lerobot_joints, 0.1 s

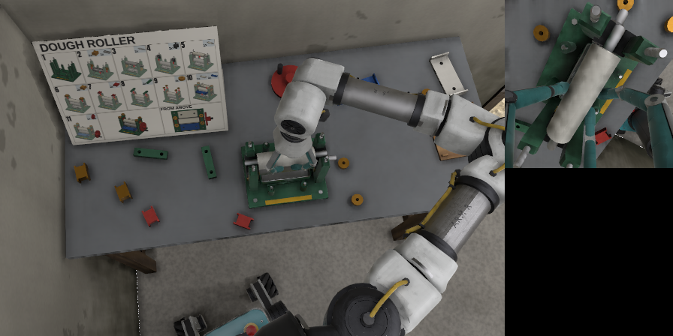R joints 83 76 -88 118 -95 85 63, 394 -308 118, 0 1 -100, -94 35 0, 35, tips 0 -36 201, 15 10 199, -14 10 199. Torso joints 371. Base. Camera 108 -70 1179, 28 -14 -95, -46 -89 0
{"j1.pos": 82.9, "j2.pos": 76.2, "j3.pos": -87.7, "j4.pos": 118.0, "j5.pos": -94.6, "j6.pos": 84.9, "j7.pos": 62.5, "grip.pos": 20, "thumb_x.pos": 0.0, "thumb_y.pos": -36.1, "thumb_z.pos": 200.6, "index_x.pos": 15.1, "index_y.pos": 9.7, "index_z.pos": 199.1, "middle_x.pos": -14.0, "middle_y.pos": 10.1, "middle_z.pos": 199.2, "t1.pos": 371.0, "forward.pos": 0.0, "left.pos": 0.0, "turn_left.pos": 0.0}

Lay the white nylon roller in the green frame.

{"j1.pos": 82.2, "j2.pos": 76.5, "j3.pos": -87.9, "j4.pos": 117.9, "j5.pos": -94.9, "j6.pos": 83.7, "j7.pos": 62.8, "grip.pos": 11, "thumb_x.pos": 0.0, "thumb_y.pos": -11.6, "thumb_z.pos": 195.2, "index_x.pos": 8.2, "index_y.pos": -7.1, "index_z.pos": 194.1, "middle_x.pos": -6.2, "middle_y.pos": -7.1, "middle_z.pos": 194.0, "t1.pos": 371.1, "forward.pos": 0.0, "left.pos": 0.0, "turn_left.pos": 0.0}
